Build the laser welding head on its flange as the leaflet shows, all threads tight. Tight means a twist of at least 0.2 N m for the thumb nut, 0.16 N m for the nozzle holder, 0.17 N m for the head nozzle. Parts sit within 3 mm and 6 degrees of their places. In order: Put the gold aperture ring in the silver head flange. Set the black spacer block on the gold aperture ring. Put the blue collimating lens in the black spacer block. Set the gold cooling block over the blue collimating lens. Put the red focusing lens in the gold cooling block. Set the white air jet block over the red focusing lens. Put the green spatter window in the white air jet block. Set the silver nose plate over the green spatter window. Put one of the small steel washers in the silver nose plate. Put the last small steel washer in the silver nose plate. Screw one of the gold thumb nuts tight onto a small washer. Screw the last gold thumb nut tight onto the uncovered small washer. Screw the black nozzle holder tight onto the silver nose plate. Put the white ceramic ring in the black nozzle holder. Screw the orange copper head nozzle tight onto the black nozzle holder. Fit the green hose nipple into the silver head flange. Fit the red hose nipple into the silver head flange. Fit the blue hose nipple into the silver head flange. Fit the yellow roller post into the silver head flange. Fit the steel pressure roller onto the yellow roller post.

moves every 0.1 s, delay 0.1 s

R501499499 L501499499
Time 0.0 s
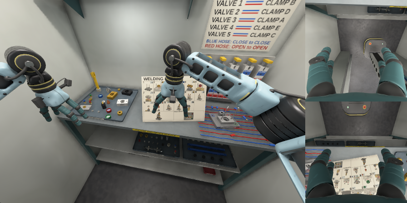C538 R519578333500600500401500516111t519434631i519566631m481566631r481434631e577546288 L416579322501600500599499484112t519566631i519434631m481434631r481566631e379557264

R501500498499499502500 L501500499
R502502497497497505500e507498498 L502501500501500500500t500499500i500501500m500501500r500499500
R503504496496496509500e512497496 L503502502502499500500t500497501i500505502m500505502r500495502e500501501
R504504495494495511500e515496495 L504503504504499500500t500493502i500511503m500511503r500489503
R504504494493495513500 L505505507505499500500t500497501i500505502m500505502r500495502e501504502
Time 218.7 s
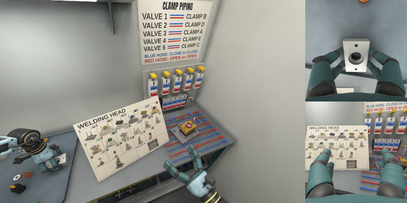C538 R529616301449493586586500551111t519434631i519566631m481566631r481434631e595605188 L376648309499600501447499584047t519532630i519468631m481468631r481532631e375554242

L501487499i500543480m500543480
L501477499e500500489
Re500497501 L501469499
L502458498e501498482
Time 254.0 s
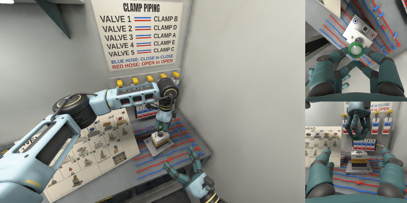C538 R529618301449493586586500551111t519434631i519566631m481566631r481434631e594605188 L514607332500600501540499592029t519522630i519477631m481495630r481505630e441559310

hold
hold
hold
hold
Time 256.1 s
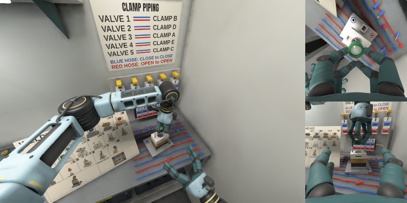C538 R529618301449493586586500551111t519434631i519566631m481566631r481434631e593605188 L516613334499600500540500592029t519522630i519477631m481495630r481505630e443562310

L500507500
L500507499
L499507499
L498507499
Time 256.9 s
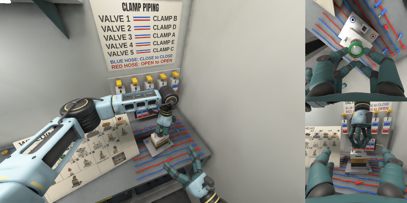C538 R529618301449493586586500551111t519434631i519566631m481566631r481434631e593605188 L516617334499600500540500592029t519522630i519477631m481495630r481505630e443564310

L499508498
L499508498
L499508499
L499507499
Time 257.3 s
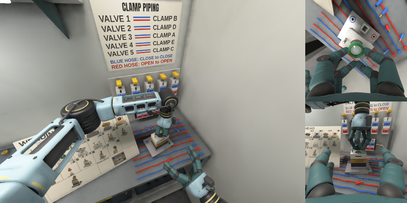C538 R529618301449493586586500551111t519434631i519566631m481566631r481434631e593605188 L516620334499600500540500592029t519522630i519477631m481495630r481505630e443565309

L499506500
L499505499
hold
L499502499
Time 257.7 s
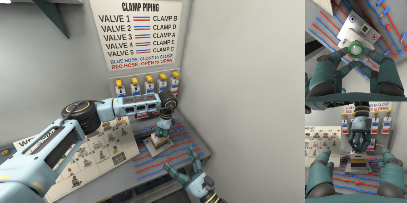C538 R529618301449493586586500551111t519434631i519566631m481566631r481434631e593605188 L515622334499600500540500592029t519522630i519477631m481495630r481505630e443566309

hold
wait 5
L498499498
Lt500487496i500525490
hold
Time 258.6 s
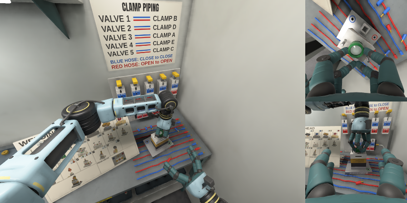C538 R529618301449493586586500551111t519434631i519566631m481566631r481434631e593605188 L515622334499600500540500592029t519522630i519477631m481495630r481505630e443566309

hold
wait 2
L500500500
L501500500
hold
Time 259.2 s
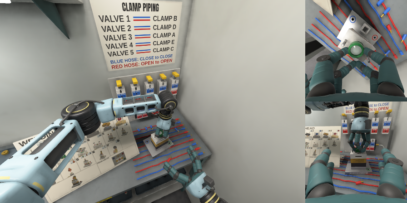C538 R529618301449493586586500551111t519434631i519566631m481566631r481434631e593605188 L515622334499600500540500592029t519522630i519477631m481495630r481505630e443566309

L500501500
L500501499
hold
L500501499
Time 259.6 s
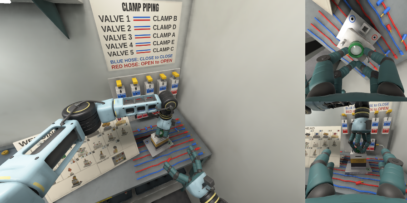C538 R529618301449493586586500551111t519434631i519566631m481566631r481434631e593605188 L516623334499600500540500592029t519522630i519477631m481495630r481505630e444566309

hold
L499501499
L499501499
L500501499
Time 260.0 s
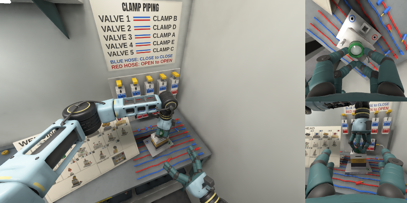C538 R529618301449493586586500551111t519434631i519566631m481566631r481434631e593605188 L516623334499600500540500592029t519522630i519477631m481495630r481505630e444566309

L500501499
L500501499
L499501499
L499501499
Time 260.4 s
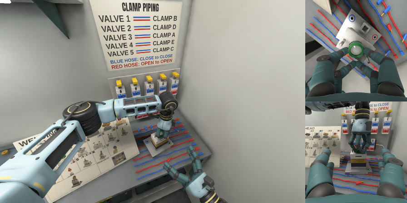C538 R529618301449493586586500551111t519434631i519566631m481566631r481434631e593605188 L516624334499600500540500592029t519522630i519477631m481495630r481505630e444567309

L498501499
L499501499
L499501499
L499501499
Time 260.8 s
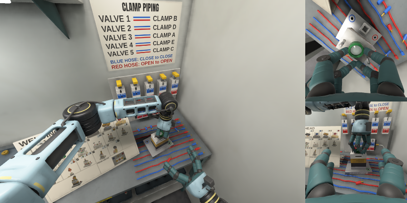C538 R529618301449493586586500551111t519434631i519566631m481566631r481434631e593605188 L516624334499600500540500592029t519522630i519477631m481495630r481505630e444567309

L499501499
hold
L499501499
hold
hold
L499499499
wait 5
Lt500493498i500513496m500510495r500490495
Lt500500499i500499500m500501500r500501500
Lt500502500i500498500m500498500r500502500
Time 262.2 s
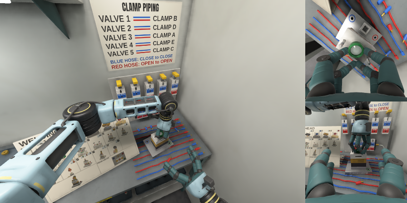C538 R529618301449493586586500551111t519434631i519566631m481566631r481434631e593605188 L516625334499600500540500592030t519523630i519477631m481494630r481506630e444567309

Lt500504500i500496500m500496500r500504500
Lt500510500i500490500m500484500r500515500
Lt500512501i500489500m500478501r500521501
Lt500506501i500494500r500519501
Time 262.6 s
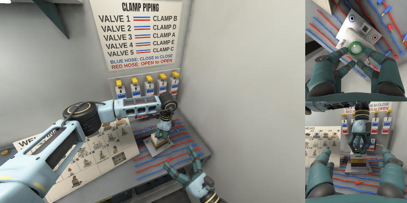C538 R529618301449493586586500551111t519434631i519566631m481566631r481434631e593605188 L516624334499600500540500592043t519530630i519470631m481486630r481514630e444567309

Lt500499500i500501500m500488500r500515500
Lt500496500m500494500r500511500
Lr500505500
Lr500501500
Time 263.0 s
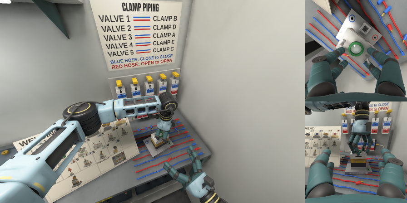C538 R529618301449493586586500551111t519434631i519566631m481566631r481434631e593605188 L516624334499600500540500592047t519531631i519468631m481470631r481532631e444567309

Lr500498500
L499498499
L499494499
L499488499
L499480499
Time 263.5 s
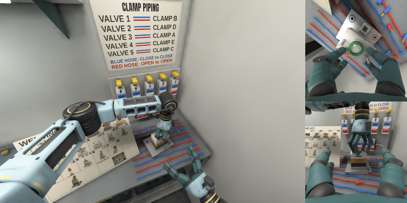C538 R529618301449493586586500551111t519434631i519566631m481566631r481434631e593605188 L516622334499600500540500592045t519530631i519469631m481470631r481531631e444566309

L497474498500499501500t500501500m500499500
L494469496500496500500
L487468491500492500500t500503500i500498500m500497500r500502500
L480470485500487500500
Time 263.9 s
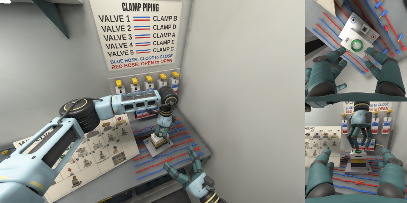C538 R529618301449493586586500551111t519434631i519566631m481566631r481434631e593605188 L514615333499600500537500593047t519532631i519469631m481469631r481531631e442563310

L473472480500483500500t500504500i500496500m500496500r500504500
L469474475500481500500
L467475474500480500500t500504500i500496500m500496500r500504500
L468475474500479500500r500503500
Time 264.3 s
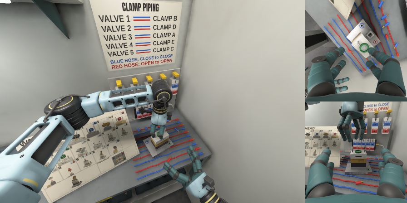C538 R529618301449493586586500551111t519434631i519566631m481566631r481434631e594605188 L506606327499600501519499598054t519536631i519465631m481465631r481535631e432560309

L468475475500479500500t500503500i500496500m500496500r500504500
L469476476500479500500
L470477478500481500500t500503500i500496500m500496500r500504500
L473480480499483500500t500502500
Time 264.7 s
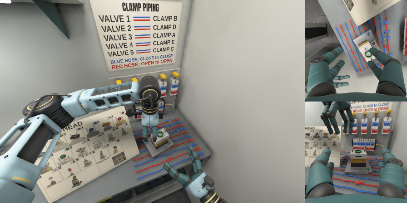C538 R529618301449493586586500551111t519434631i519566631m481566631r481434631e594605188 L497599320500600502497498600061t519539631i519462631m481462631r481538631e422557307

L478483483499486500500t500502500
L483488486499489501500
L489492491
hold
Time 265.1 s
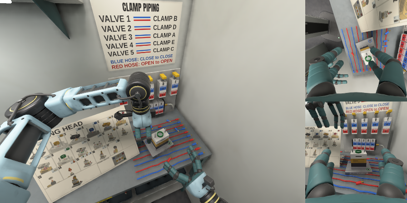C538 R529618301449493586586500551111t519434631i519566631m481566631r481434631e594605188 L491594315500600502484498599064t519540631i519460631m481460631r481540631e417556305

L497498497500498500500
hold
hold
hold
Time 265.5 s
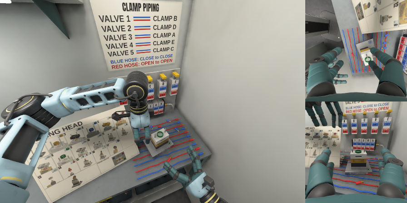C538 R529618301449493586586500551111t519434631i519566631m481566631r481434631e594605188 L490594315500600502482498598064t519540631i519460631m481460631r481540631e416556304

hold
B499502500
B495507500
B489516499
B482525499
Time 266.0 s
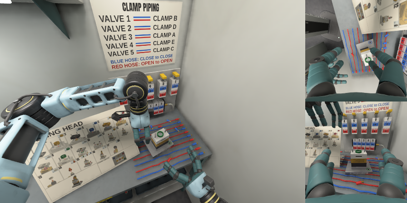C538 R529618300449493586586501551111t519434631i519566631m481566631r481434631e591605186 L490594314499600501482498598064t519540631i519460631m481460631r481540631e413556303

B477532499
B472539499
B468545499
B464550499
